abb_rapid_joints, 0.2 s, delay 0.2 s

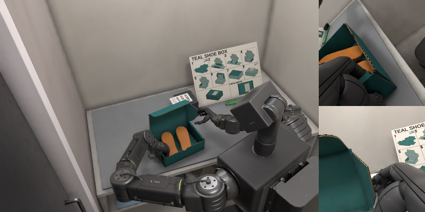R joints 38 51 -63 133 -13 -66 134, 509 -103 160, 60 63 -49, 78 -58 23, 45, tips 12 11 104, 17 69 106, 3 68 105, -11 68 102, -23 70 92. L joints 79 44 -96 92 109 -58 -61, 485 130 42, 3 10 -99, 17 98 10, 3, tips 14 -29 104, 16 -44 104, 3 -44 104, -10 -46 101, -23 -46 91. Torso joints 728. Base. Camera -301 579 1203, 64 -38 -67, -57 -81 -9
T_ROB_R: MoveAbsJ [37.6,50.8,-62.5,133.1,-13.0,-66.4,133.6], vmax, fine, tool0;
T_ROB_R: g_MoveTo 44.8;
T_ROB_R: Set_thumb [12.4,11.0,104.4];
T_ROB_R: Set_index [17.3,69.0,105.5];
T_ROB_R: Set_middle [3.1,67.6,105.4];
T_ROB_R: Set_ring [-10.6,68.1,102.0];
T_ROB_R: Set_little [-22.9,69.7,92.2];
T_ROB_L: MoveAbsJ [78.8,44.1,-95.8,92.5,108.6,-58.4,-61.2], vmax, fine, tool0;
T_ROB_L: g_MoveTo 3.1;
T_ROB_L: Set_thumb [13.5,-28.7,104.4];
T_ROB_L: Set_index [16.3,-44.4,104.4];
T_ROB_L: Set_middle [2.8,-44.4,103.5];
T_ROB_L: Set_ring [-9.7,-46.1,100.7];
T_ROB_L: Set_little [-23.0,-46.1,91.5];
Set_torso [727.8];
Set_base [0.0,0.0,0.0];

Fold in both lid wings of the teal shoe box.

T_ROB_R: MoveAbsJ [37.6,45.2,-64.2,132.4,-16.5,-71.7,134.1], vmax, fine, tool0;
T_ROB_R: g_MoveTo 43.4;
T_ROB_R: Set_thumb [12.5,11.3,104.3];
T_ROB_R: Set_index [18.2,66.0,104.5];
T_ROB_R: Set_middle [3.1,67.2,105.4];
T_ROB_R: Set_ring [-10.6,68.3,102.0];
T_ROB_R: Set_little [-22.9,69.9,92.1];
T_ROB_L: MoveAbsJ [77.8,43.7,-96.1,91.4,108.5,-57.9,-62.0], vmax, fine, tool0;
T_ROB_L: g_MoveTo 0.0;
T_ROB_L: Set_thumb [17.5,-63.5,85.8];
T_ROB_L: Set_index [16.0,-26.7,95.1];
T_ROB_L: Set_middle [3.7,-36.5,99.9];
T_ROB_L: Set_ring [-9.6,-46.8,100.6];
